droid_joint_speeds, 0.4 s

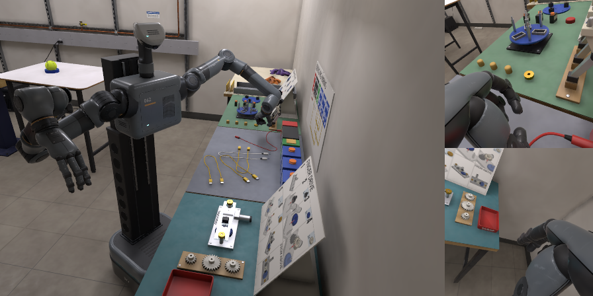R joints -19 64 60 123 83 -99 7, 371 -525 315, 0 0 -100, 100 0 0, 96, tips 17 -13 122, 29 106 123, 6 107 125, -18 107 121. L joints 41 112 -77 90 -97 81 -11, 299 666 75, 17 35 -92, 97 -23 9, 9, tips 17 -28 108, 25 -64 109, 6 -44 75, -13 -40 66. Torso joints 618. Base. Camera 1128 -827 789, -54 70 -46, 78 63 4

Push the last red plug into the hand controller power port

[0.00, 0.00, 0.00, 0.00, 0.00, 0.00, 0.00, 0.00, 0.000, 0.000, 0.000, 0.000, 0.000, 0.000, 0.000, 0.000, 0.000, 0.000, 0.000, 0.000, -0.01, -0.16, 0.03, -0.26, 0.47, 0.43, 0.69, 0.90, 0.000, 0.000, 0.000, 0.000, 0.000, 0.000, 0.000, 0.000, 0.000, 0.000, 0.000, 0.000, 0.000, 0.000, 0.000, 0.000]
